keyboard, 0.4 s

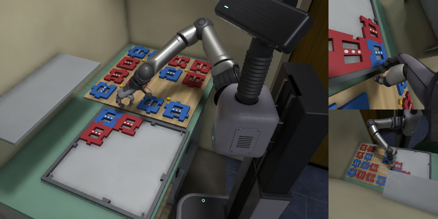R -170 782 853, -3 99 12, -98 -1 -19, 17, tips 11 23 105, 18 53 105, 4 52 105, -9 36 47. Base. Camera 1655, 0 69 73, 100 0 0

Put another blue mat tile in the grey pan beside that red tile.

> d50 w23 e15
